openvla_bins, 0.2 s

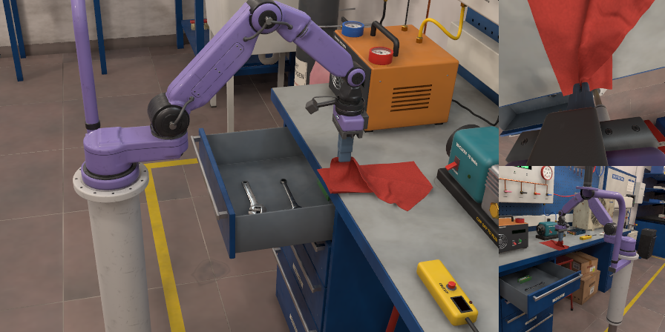R 231 -26 1624, -1 85 53, 15 52 -84, 2. Camera 1136, 1 -85 -53

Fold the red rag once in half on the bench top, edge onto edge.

123 132 146 128 128 128 0
